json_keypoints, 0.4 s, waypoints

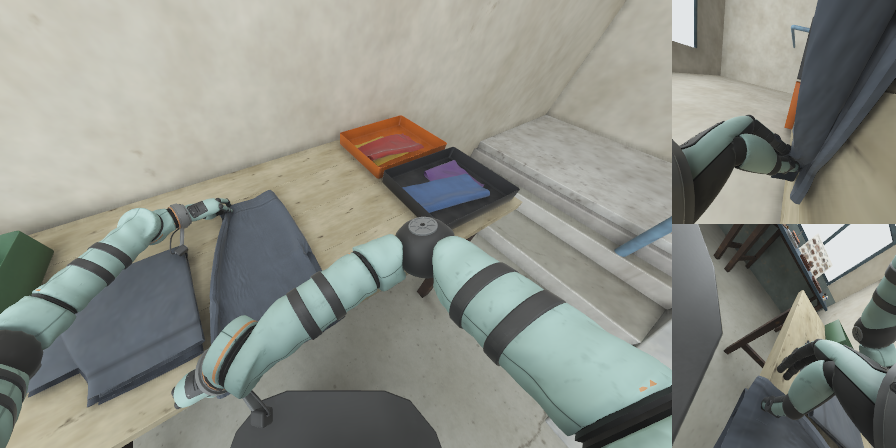R 203 225 825, 15 12 -98, -37 93 5, 36, tips 13 14 104, 18 63 105, 4 62 105. L 633 326 830, 66 -18 -73, -33 80 -49, 0, tips 13 -32 106, 19 -43 106, 3 -40 107. Base. Head 0 40. Camera 168 1 1320, 64 0 -77, 0 -100 0
{"right": {"points": [185.0, 210.5, 942.5, 213.6, 198.4, 823.3, 193.0, 250.6, 826.3], "thumb": [13.2, 13.8, 104.3], "index": [17.9, 63.1, 105.2], "middle": [3.6, 62.1, 105.2]}, "left": {"points": [554.1, 347.1, 917.7, 629.4, 333.9, 824.6, 636.1, 317.8, 834.5], "thumb": [12.7, -31.7, 106.2], "index": [19.1, -42.6, 105.6], "middle": [3.1, -40.4, 106.6]}, "base": [0.0, 0.0, 0.000], "head": [0.000, 0.698]}

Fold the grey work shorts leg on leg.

{"right": {"points": [183.3, 213.4, 941.4, 207.0, 209.3, 820.8, 186.9, 258.5, 827.0], "thumb": [12.6, 15.8, 104.2], "index": [17.6, 62.5, 105.5], "middle": [3.7, 62.7, 105.1]}, "left": {"points": [554.1, 347.3, 917.6, 629.4, 334.0, 824.5, 636.1, 317.9, 834.4], "thumb": [13.6, -48.2, 100.3], "index": [17.1, -33.3, 101.9], "middle": [3.8, -33.7, 103.1]}}
